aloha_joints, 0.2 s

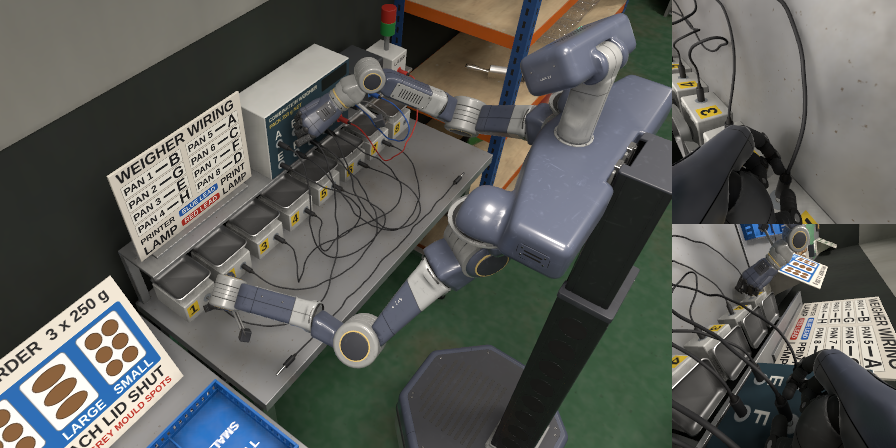R joints 7 69 -47 69 57 -66 -62, 649 53 293, 64 3 -76, -4 100 0, 10, tips 18 29 107, 19 62 108, 6 45 62, -10 43 56, -22 42 51. L joints 55 52 -54 49 70 -63 -140, 617 447 33, 68 29 -68, 3 91 42, 8, tips 18 -31 107, 19 -63 107, 7 -45 62, -10 -43 56, -22 -42 51. Torso joints 589. Base. Camera -145 917 1236, 42 -53 -74, -79 -62 -1
[0.962, 0.901, -0.938, 0.855, 1.228, -1.100, -2.447, 0.08, 0.018, -0.031, 0.107, 0.019, -0.063, 0.107, 0.007, -0.045, 0.062, -0.010, -0.043, 0.056, -0.022, -0.042, 0.051, 0.121, 1.206, -0.817, 1.211, 1.003, -1.150, -1.084, 0.10, 0.018, 0.029, 0.107, 0.019, 0.062, 0.108, 0.006, 0.045, 0.062, -0.010, 0.043, 0.056, -0.022, 0.042, 0.051, 0.589, 0.000, 0.000, 0.000]

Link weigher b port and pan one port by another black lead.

[0.965, 0.899, -0.939, 0.859, 1.227, -1.101, -2.446, 0.09, 0.018, -0.030, 0.106, 0.019, -0.063, 0.107, 0.007, -0.044, 0.070, -0.010, -0.042, 0.060, -0.021, -0.041, 0.055, 0.122, 1.205, -0.817, 1.214, 1.004, -1.152, -1.083, 0.10, 0.017, 0.029, 0.107, 0.018, 0.065, 0.108, 0.006, 0.044, 0.069, -0.010, 0.042, 0.059, -0.022, 0.041, 0.054, 0.589, 0.000, 0.000, 0.000]
